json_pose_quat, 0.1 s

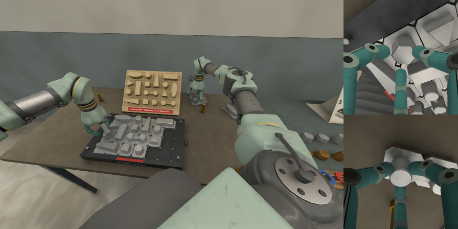R 565 -556 7, -1 0 -100, -58 -81 0, 26, tips 0 -20 146, 18 10 146, -19 10 146. L 555 35 56, -2 2 -100, 77 -63 -3, 36, tips 0 26 146, 23 -12 146, -22 -12 146. Base. Camera 97 -48 493, 61 -40 -69, -55 -84 0
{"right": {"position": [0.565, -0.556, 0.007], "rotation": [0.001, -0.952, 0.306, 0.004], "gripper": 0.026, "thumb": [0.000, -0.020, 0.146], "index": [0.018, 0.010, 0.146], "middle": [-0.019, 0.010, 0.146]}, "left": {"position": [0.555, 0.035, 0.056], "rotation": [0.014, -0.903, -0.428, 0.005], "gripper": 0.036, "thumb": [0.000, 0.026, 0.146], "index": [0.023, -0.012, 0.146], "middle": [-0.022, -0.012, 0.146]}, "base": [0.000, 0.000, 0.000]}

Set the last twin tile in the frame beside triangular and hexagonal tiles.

{"right": {"position": [0.565, -0.557, 0.015], "rotation": [0.000, -0.953, 0.301, 0.001], "gripper": 0.010, "thumb": [0.000, 0.007, 0.129], "index": [-0.014, -0.008, 0.120], "middle": [0.016, -0.009, 0.119]}, "left": {"position": [0.535, 0.071, 0.082], "rotation": [0.011, -0.896, -0.444, 0.003], "gripper": 0.040, "thumb": [0.000, 0.028, 0.146], "index": [0.024, -0.013, 0.146], "middle": [-0.024, -0.014, 0.146]}}
